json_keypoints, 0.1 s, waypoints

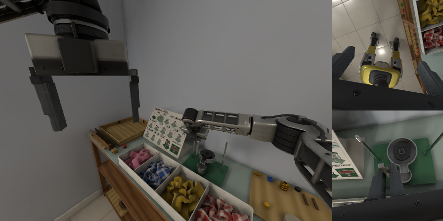R 581 -349 1063, 37 -49 -79, -79 -61 0, 8. L 341 30 1315, 0 0 -100, 0 -100 0, 110. Base. Camera 130 -28 1389, 91 -28 -30, -29 -96 0
{"right": {"points": [536.5, -290.6, 1157.5, 592.5, -340.6, 1062.9, 570.1, -357.7, 1062.9]}, "left": {"points": [340.7, 30.0, 1435.5, 340.6, -34.9, 1315.4, 340.6, 95.1, 1315.6]}, "base": [0.0, 0.0, 0.000]}

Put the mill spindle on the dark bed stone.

{"right": {"points": [536.6, -289.9, 1158.0, 589.3, -342.7, 1063.5, 573.4, -354.8, 1063.5]}, "left": {"points": [340.3, 30.5, 1435.5, 340.3, -34.6, 1315.5, 340.3, 95.4, 1315.5]}, "base": [14.0, -0.6, -0.079]}
